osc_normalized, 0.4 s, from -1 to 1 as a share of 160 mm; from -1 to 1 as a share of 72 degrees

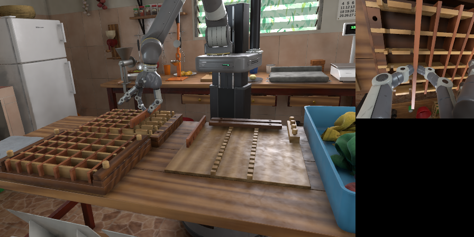R 510 -140 114, 5 -16 -99, 27 -95 17, 3, tips 0 -13 175, 30 124 158, 0 13 178, -30 123 158. Base. Camera 1355 626 418, -78 -55 -30, -56 82 -6

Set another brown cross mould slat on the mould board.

[0.002, 0.007, -0.071, 0.009, 0.004, 0.000, 1.00, 0.000, 0.000, 0.000, 0.000, 0.000, 0.000, 0.000, 0.000, 0.000, 0.000, 0.000, 0.000, 0.000, 0.000, 0.000]
